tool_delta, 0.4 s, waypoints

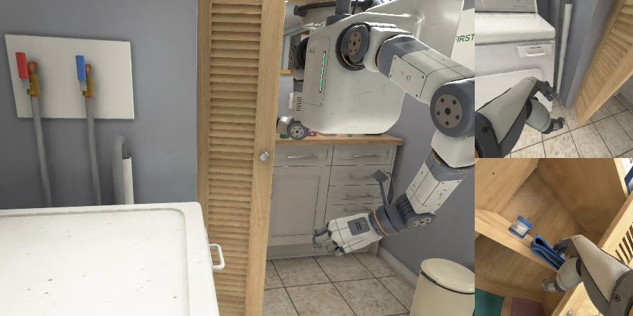R -218 165 1192, -78 62 6, -62 -79 4, 61, tips 15 9 125, 24 84 126, 6 85 125, -10 40 66, -21 39 60. L 254 394 665, -11 79 60, 98 -1 19, 45, tips 15 -17 124, 24 -77 125, 6 -77 125, -10 -40 66, -21 -39 60. Camera 1256, 1 26 96, 100 -4 0

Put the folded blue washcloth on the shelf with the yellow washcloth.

R500502503493497502478t500510500i500487500m500487500r500500500l501500499 L500500500500500500499t500501500i500500500m500499500r500500500l499500500
